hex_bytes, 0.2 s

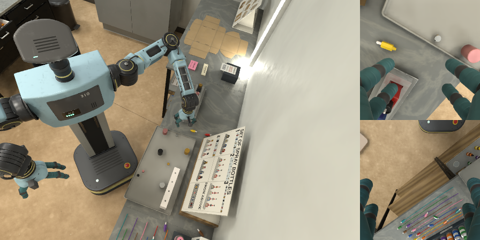R -369 799 189, 0 100 0, 85 0 52, 112, tips 19 -66 131, 19 66 131, -19 66 131, -19 -66 131. L 163 1083 619, 0 100 1, -98 0 -19, 61, tips 18 39 131, 19 -39 131, -19 -38 131, -19 38 131. Base. Camera 1198, 11 86 50, 99 -13 0

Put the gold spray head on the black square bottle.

800800800800800800000800800800800800800800800800800800800A179B986F7F48135C6720800800800800800800800800800800800800800800800
